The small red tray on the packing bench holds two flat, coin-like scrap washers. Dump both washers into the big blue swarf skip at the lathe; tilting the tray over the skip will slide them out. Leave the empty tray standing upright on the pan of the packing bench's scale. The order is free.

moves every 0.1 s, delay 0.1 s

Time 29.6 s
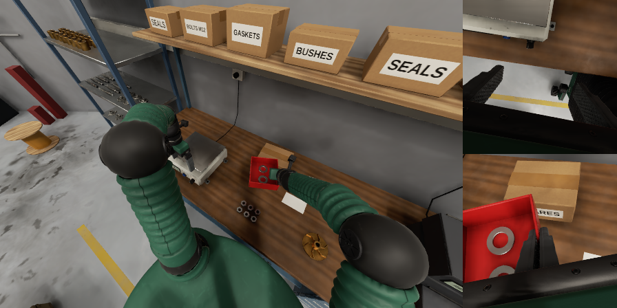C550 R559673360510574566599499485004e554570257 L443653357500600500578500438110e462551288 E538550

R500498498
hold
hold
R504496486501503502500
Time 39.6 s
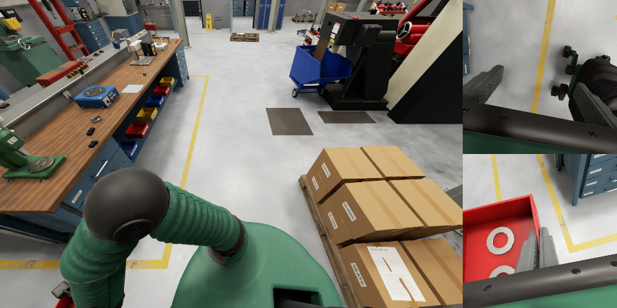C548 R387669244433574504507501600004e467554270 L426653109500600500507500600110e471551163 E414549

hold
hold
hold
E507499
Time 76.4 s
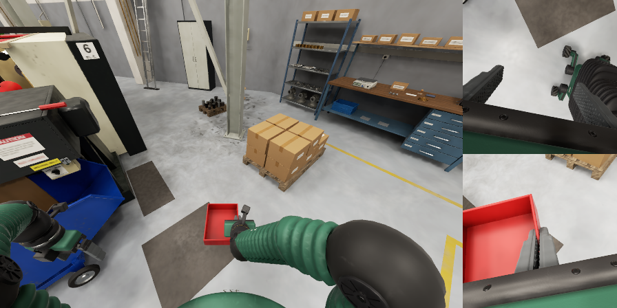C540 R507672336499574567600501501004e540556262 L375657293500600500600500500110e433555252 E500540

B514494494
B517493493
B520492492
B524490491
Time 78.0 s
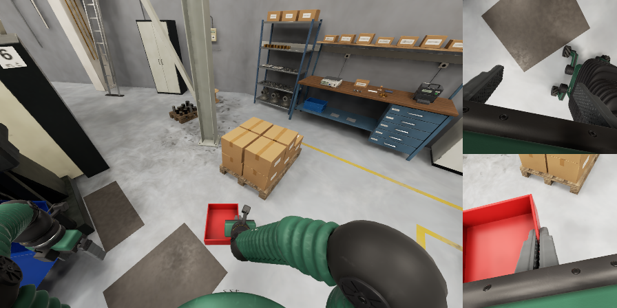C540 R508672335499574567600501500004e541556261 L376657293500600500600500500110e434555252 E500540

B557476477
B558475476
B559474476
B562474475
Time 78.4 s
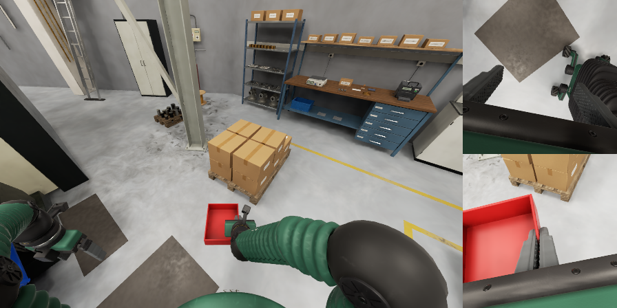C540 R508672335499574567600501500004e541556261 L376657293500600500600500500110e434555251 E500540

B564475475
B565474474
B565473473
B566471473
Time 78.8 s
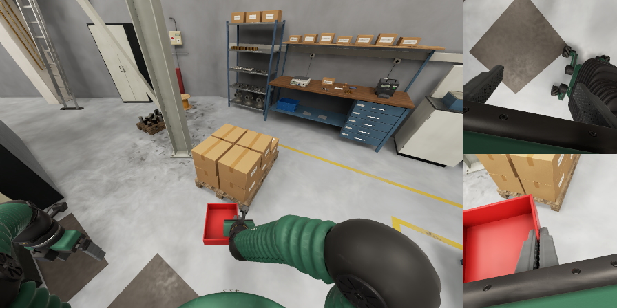C539 R504672337498574568600502501004e535557265 L373656294499600500600501500110e427556255 E500540

B567470473
B567469474
B567468472
B568468472
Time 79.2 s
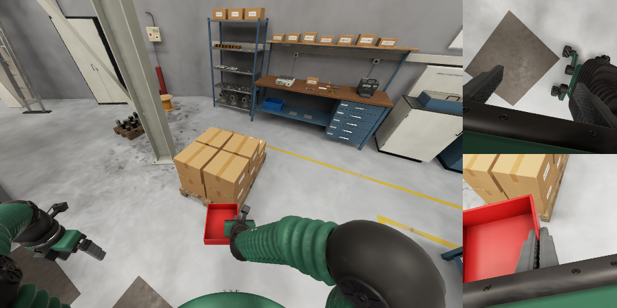C540 R508672335500574567600500500004e543556260 L376658292501600500600499500110e436555250 E500540

B569469472
B569470472
B569471472
B568471472
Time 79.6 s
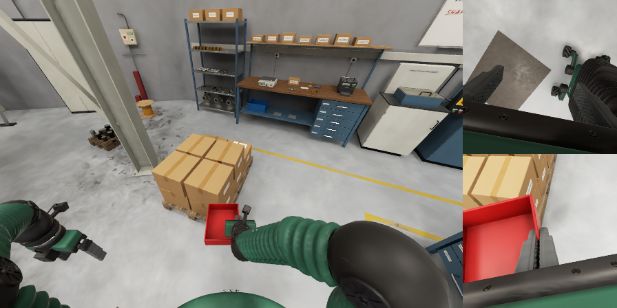C540 R507672335499574567600501501004e540556261 L376656293500600500600500500110e433554251 E500540

B568471472
B568471472
B567470472
B566470473
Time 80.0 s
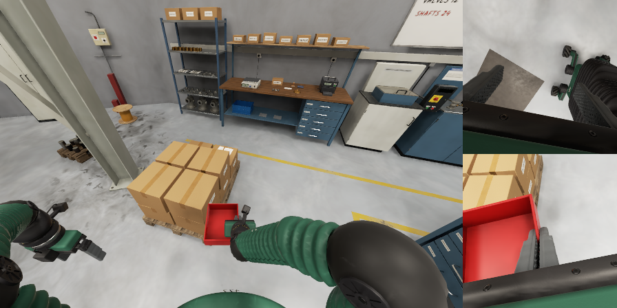C540 R508672335499574567600501501004e541556261 L376657293500600500600500500110e434555251 E500540

B566472474
B565473474
B563473474
B561473475
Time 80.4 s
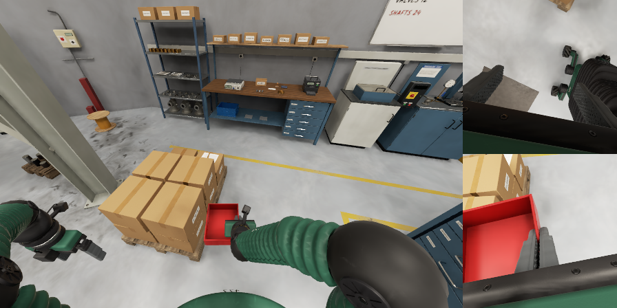C540 R507672335499574567600501500004e540556261 L376657293500600500600500500110e433555251 E500540

B560474476
B559474476
B557475477
B555476478
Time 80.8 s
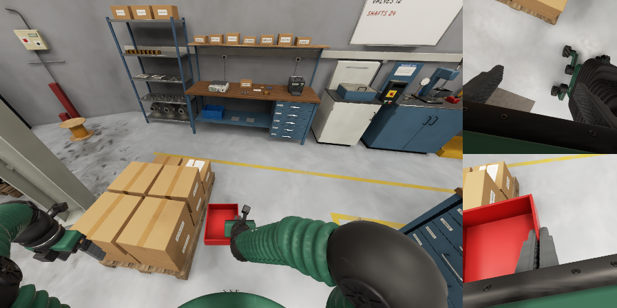C540 R508672335499574567600501501004e541556261 L376657293500600500600500500110e434555251 E500540

B553477478
B551478479
B549480480
B546481481
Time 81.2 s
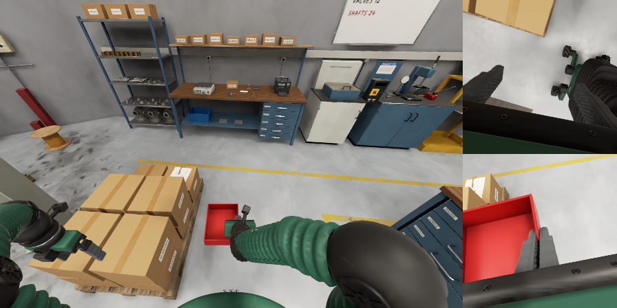C540 R507672335499574567600501500004e540556261 L375657293500600500600500500110e433555251 E500540

B544481482
B541482484
B539484485
B536485485
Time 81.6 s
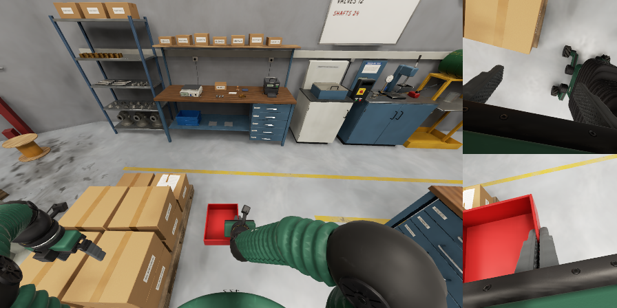C540 R507672335499574567600501501004e541556260 L375657292500600500600500500110e433555251 E500540

B533486486
B530487488
B528488489
B525490490
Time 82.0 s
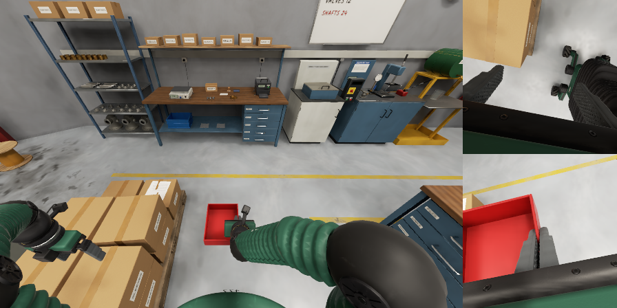C540 R507672335499574567600501501004e540556260 L375657292500600500600500500110e433555251 E500540

B521492491
B518493493
B515493494
B512495495
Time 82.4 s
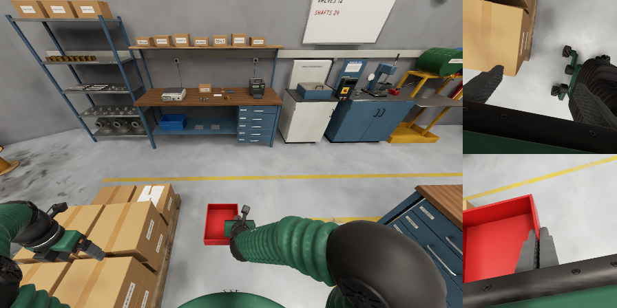C540 R507672335499574567600501501004e540556260 L375657292500600500600500500110e432555251 E500540

B509496497
B505498498
hold
hold
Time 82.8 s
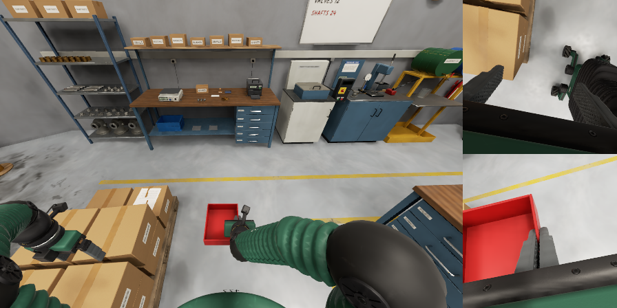C540 R507672335499574567600501501004e540556260 L375657292500600500600500500110e432555251 E500540

hold
hold
hold
hold
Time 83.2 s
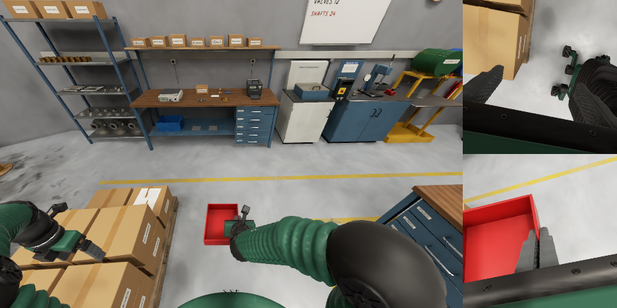C540 R507672335499574567600501501004e540556261 L375657293500600500600500500110e433555252 E500540

hold
hold
hold
hold
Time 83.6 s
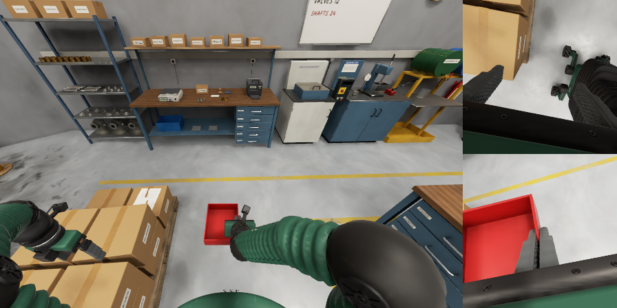C540 R507672335499574567600501500004e540556261 L375657293500600500600500500110e433555251 E500540

hold
hold
B503500500
B506500500
B510501500
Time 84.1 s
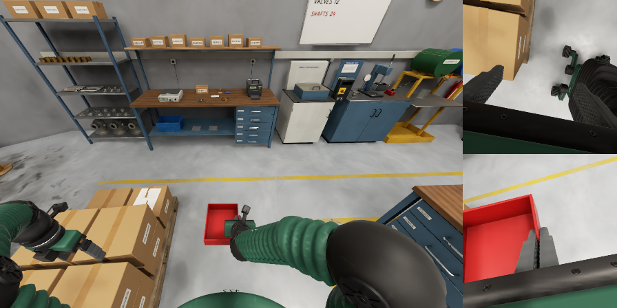C540 R507672336499574567600501501004e540556262 L375657293500600500600500500110e433555252 E500540

B513501500
B516501500
B519501500
B523502500
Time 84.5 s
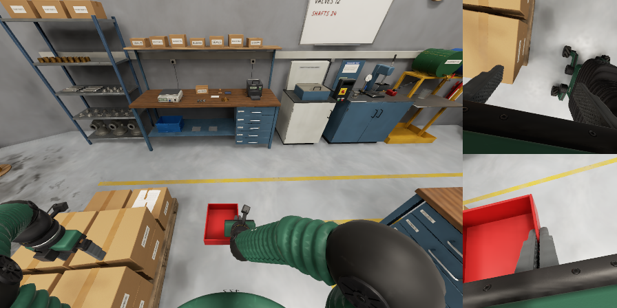C540 R507672335499574567600501500004e540556260 L375657293500600500600500500110e433555251 E500540

B526502500
B529502500
B532502500
B536502500
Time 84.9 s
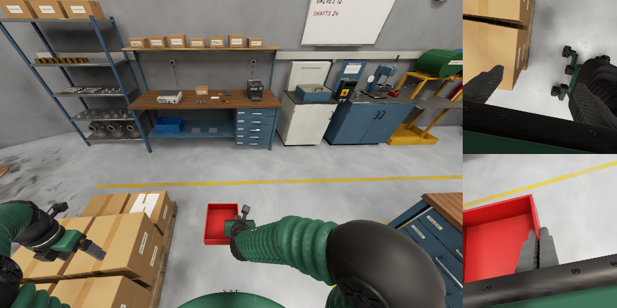C540 R507672336499574567600501500004e540556260 L375657293500600500600500500110e433555250 E500540

B539502500
B541503500
B544503500
B547503500
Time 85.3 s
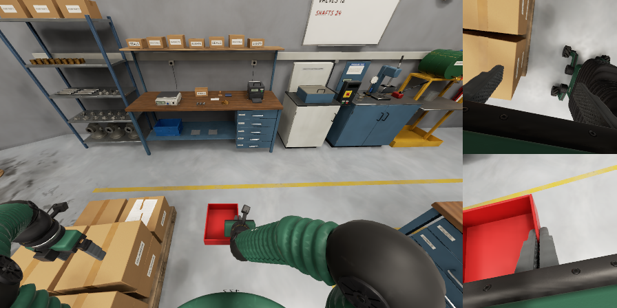C540 R507672335499574567600501500004e540556259 L375657293500600500600500500110e433555249 E500540

B549503501
B551504501
B554504500
B557504500
